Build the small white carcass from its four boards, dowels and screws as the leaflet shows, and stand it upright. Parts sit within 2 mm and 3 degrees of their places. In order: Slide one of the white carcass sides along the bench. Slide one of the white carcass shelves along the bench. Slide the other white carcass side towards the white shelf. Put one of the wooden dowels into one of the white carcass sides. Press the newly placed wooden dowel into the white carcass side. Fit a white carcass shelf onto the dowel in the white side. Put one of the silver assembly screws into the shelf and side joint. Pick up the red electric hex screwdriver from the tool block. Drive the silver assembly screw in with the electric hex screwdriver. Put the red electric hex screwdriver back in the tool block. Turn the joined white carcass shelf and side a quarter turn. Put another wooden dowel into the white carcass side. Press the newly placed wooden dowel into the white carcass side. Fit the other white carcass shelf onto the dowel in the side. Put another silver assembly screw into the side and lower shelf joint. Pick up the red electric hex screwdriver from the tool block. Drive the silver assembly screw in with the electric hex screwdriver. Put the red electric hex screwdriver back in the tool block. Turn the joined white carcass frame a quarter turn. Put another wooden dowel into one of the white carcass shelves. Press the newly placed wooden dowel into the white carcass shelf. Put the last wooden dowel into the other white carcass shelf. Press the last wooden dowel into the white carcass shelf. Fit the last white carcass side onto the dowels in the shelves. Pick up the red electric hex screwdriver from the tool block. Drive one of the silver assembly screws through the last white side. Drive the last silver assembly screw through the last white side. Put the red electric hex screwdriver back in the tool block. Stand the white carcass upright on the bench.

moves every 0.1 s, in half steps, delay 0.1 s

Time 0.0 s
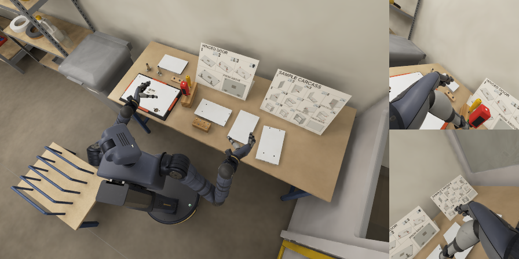C566 R527745346490539592599501510096t515488623i521606624m504606625r487607622l472604602e494803274 L400749431582537544545508411096t515512623i521394624m504394625r487393622l472396602e325799386

hold
L489496502503502507500
L472490506505504515500
L453484510509506523500
L440484513512506527500
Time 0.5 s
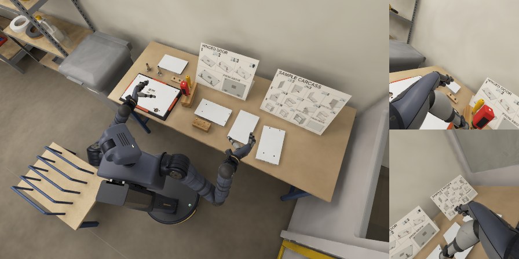C566 R527746346490539592599501510096t515488623i521606624m504606625r487607622l472604602e494803274 L396748432579543544542514410096t515512623i521394624m504394625r487393622l472396602e322797388

L432484512512508531500
L430486509514510532500e416464492
L431488507514510532500e412464483
L429490505514508532500e413466475
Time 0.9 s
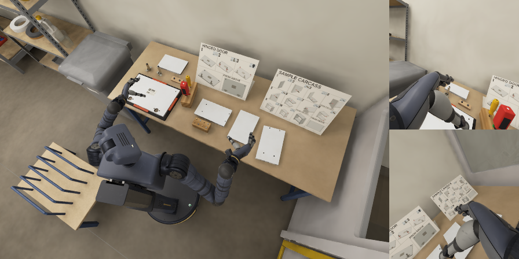C566 R527746346490539592599501510096t515488623i521606624m504606625r487607622l472604602e494803274 L381745434570556544531532410096t515512623i521394624m504394625r487393622l472396602e306790387

L427490505514508530500
L430490503516508530500
L432490501516510530500
L435492498516510530500
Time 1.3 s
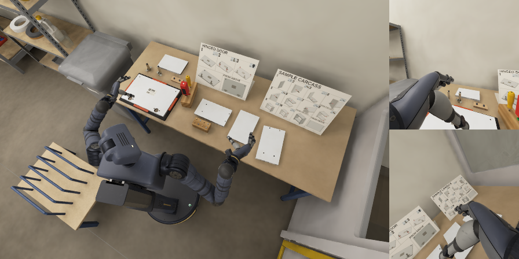C566 R527745346490539592599501510096t515488623i521606624m504606625r487607622l472604602e493803274 L365743435559566546515547413096t515512623i521394624m504394625r487393622l472396602e288783380

L437494496516508530500
L440494495516508530500
L448496495515508526500
L458498495512506521500
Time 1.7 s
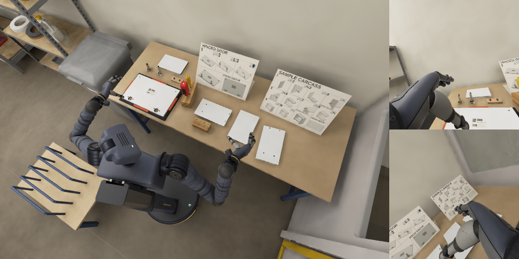C566 R527745346490539592599501510096t515488623i521606624m504606625r487607622l472604602e493803274 L351742434546573551497559419096t515512623i521394624m504394625r487393622l472396602e273776368

L474498496509504516500
hold
L498500500
hold
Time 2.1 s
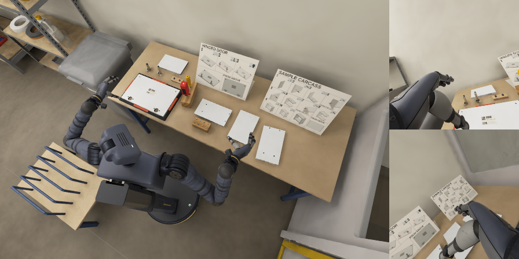C566 R527745346490539592599501510096t515488623i521606624m504606625r487607622l472604602e493803274 L346742434540574554489562423096t515512623i521394624m504394625r487393622l472396602e267772361

L500500500
B503500496
B512500485
B524499470
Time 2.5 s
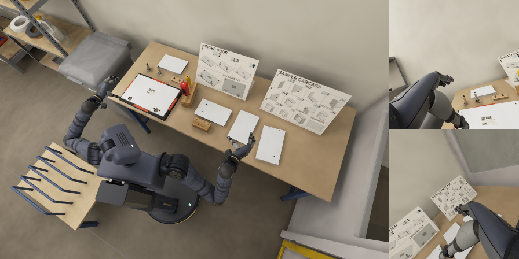C566 R527745345491539592600501509096t515488623i521606624m504606625r487607622l472604602e493803274 L347741435541574554489562423096t515512623i521394624m504394625r487393622l472396602e267772362

R503502507 L504504509 B535499457
R503502505 L506504510 B544498447
B551497437
R502502498 B556496430
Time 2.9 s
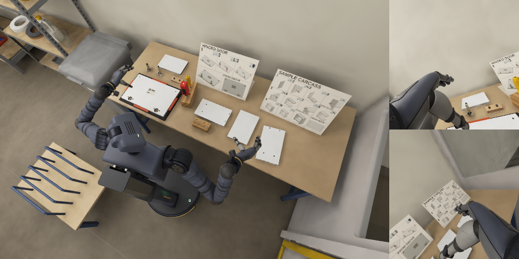C566 R536745341504539592600501495096t515488623i521606624m504606625r487607622l472604602e493803275 L371742456548574547478562425096t515512623i521394624m504394625r487393622l472396602e279772390

B558496429
L504502501 B558496430
B555497434
B550497440
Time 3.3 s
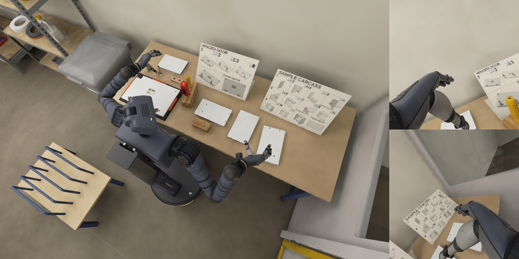C566 R549745332524539589596501473096t515488623i521606624m504606625r487607622l472604602e492803278 L413742481557574535462562431096t515512623i521394624m504394625r487393622l472396602e309772436

B542498448
B533498460
R498498498 L495496495 B522499475
B510499489
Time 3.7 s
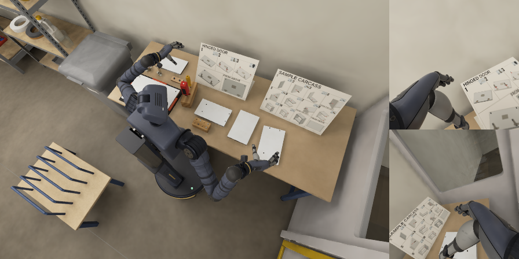C566 R557746325537539584591501459096t515488623i521606624m504606625r487607622l472604602e492803280 L444742492562574526452562438096t515512623i521394624m504394625r487393622l472396602e337772466

R496498499 L493498496
L493498496
hold
R502500502
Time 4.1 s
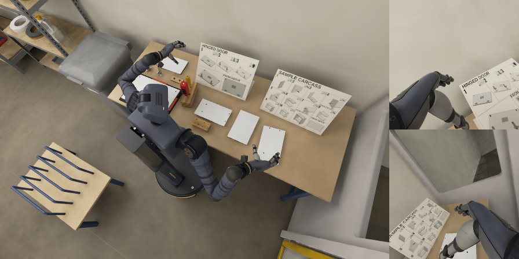C566 R557745325538539584591501459096t515488623i521606624m504606625r487607622l472604602e492803280 L444742492562574526452562438096t515512623i521394624m504394625r487393622l472396602e340772469

L502500502
hold
hold
hold
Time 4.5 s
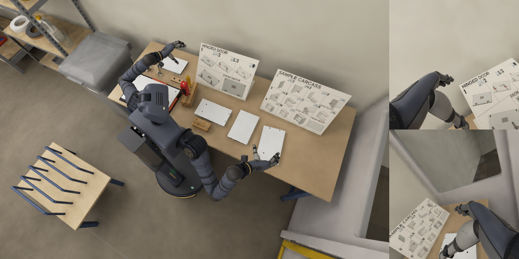C566 R557745325538539584591501459096t515488623i521606624m504606625r487607622l472604602e492803280 L445742492562574526452562438096t515512623i521394624m504394625r487393622l472396602e340772469

hold
B500500500
Rt500498499i500503498m500501499
Rt500491496i500511495m500507497r500504498l500501499
Rt500483490i500519488m500515491r500510494l499507495
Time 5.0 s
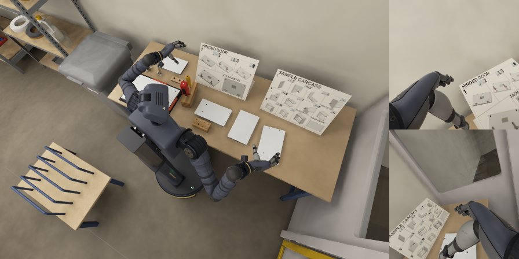C566 R557745325538539584591501459096t515487623i521606624m504606625r487607622l472604602e492803280 L445742492562574526452562438096t515512623i521394624m504394625r487393622l472396602e340772469

Rt498481487i500521485m500519487r500519488l498514489
Rt500485488i500514488m500512490r500519486l498517485
Rt499492492i500508492m500510491r500512490
Ri500503497r500506494
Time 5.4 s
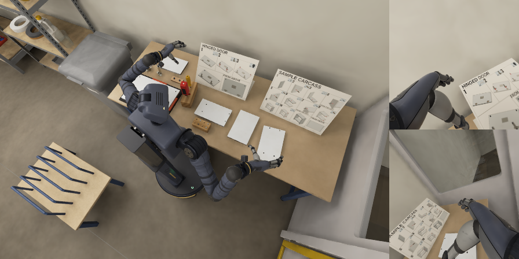C566 R557745325538539584591501459096t514467610i521627610m504625613r487625610l471616594e492803280 L445742492562574526452562438096t515512623i521394624m504394625r487393622l472396602e340772469

Rt500499498l499504496
Rl499504496
R513510513491496502500t501500500l499504495
R532522532483490504500l499504495
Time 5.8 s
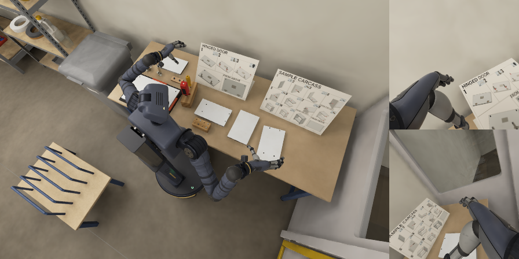C566 R557745325538539584591501459096t514464606i521630607m504630608r487631604l470621588e492803280 L445742492562574526452562438096t515512623i521394624m504394625r487393622l472396602e340772469

R544540542476488507500
R545560545471488512500
R542574542468490515500
R538582539468492515500
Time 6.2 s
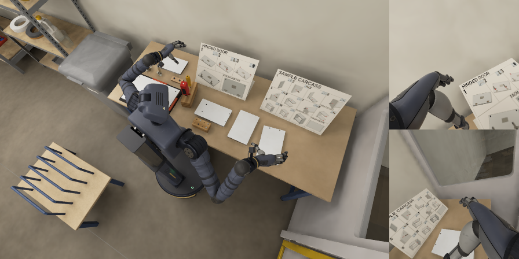C566 R565755333528555579594500467096t515464606i521630607m504630608r487631604l469625584e496798276 L445742492562574526452562438096t515512623i521394624m504394625r487393622l472396602e340772469

R535588534466496515500
R532590532466498515500
R529588527466500513500e525460481
R525584524465502511500
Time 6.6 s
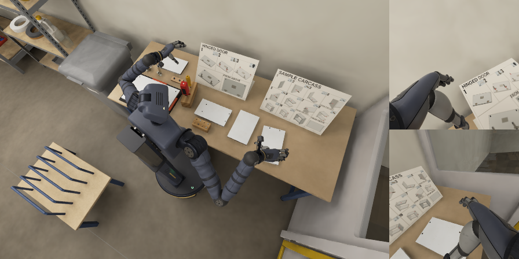C566 R572775341517576563596503471096t515464606i521630607m504630608r487631604l469625584e499791273 L445742492562574526452562438096t515512623i521394624m504394625r487393622l472396602e340772469

R522578523463502510500
R520572523465502511500
R516566520465502511500
R515560518465502509500
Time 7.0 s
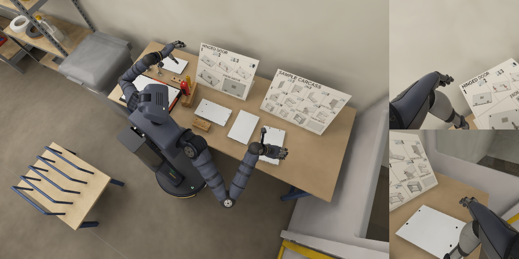C566 R577793345510591540595503469096t515464606i521630607m504630608r487631604l469625584e509781271 L445742492562574526452562438096t515512623i521394624m504394625r487393622l472396602e340772469

R513554517465504509500e570424517
R508550518465502511500
R507540516467502509500
R506532511472502506500
